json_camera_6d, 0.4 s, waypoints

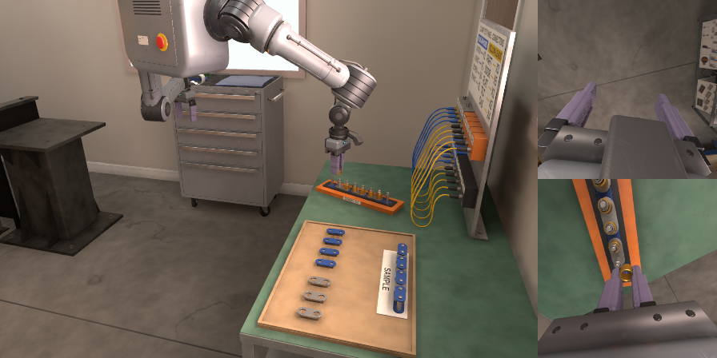R 246 -34 1526, 2 91 41, -63 33 -70, 18. L -384 -290 1970, 2 91 41, 73 26 -63, 94. Base. Camera 1539, -2 -91 -41
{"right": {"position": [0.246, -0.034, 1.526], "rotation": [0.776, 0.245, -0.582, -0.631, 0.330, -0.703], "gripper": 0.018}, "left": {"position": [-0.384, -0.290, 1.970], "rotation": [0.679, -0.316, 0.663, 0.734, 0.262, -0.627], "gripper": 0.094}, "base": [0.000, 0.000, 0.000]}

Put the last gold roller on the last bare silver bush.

{"right": {"position": [0.254, -0.032, 1.545], "rotation": [0.775, 0.243, -0.583, -0.631, 0.333, -0.700], "gripper": 0.000}, "left": {"position": [-0.384, -0.291, 1.970], "rotation": [0.679, -0.315, 0.663, 0.734, 0.261, -0.627], "gripper": 0.094}, "base": [0.000, 0.001, -0.001]}
